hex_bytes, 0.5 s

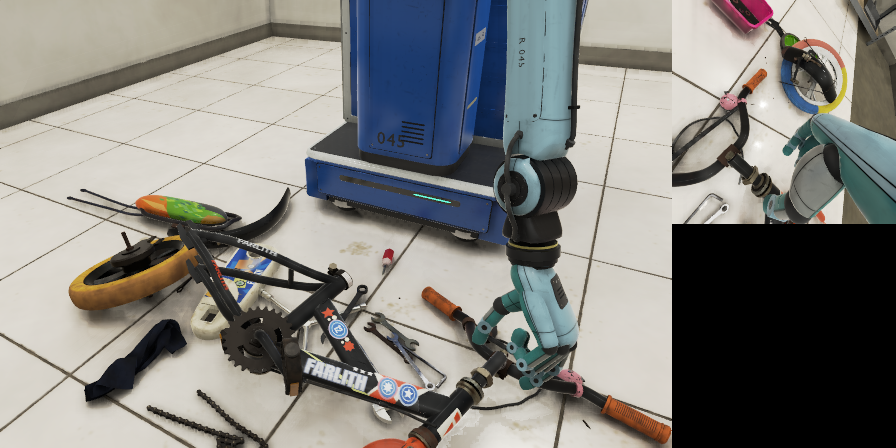R 228 545 478, -44 89 7, 65 37 -66, 43, tips 18 14 148, 18 98 149, 7 52 88, -12 48 79, -25 46 71. Camera 695, -2 54 84, 100 3 0

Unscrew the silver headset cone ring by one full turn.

8118DF8B3B188036D59ED800800800800800800800800800800800800800800800
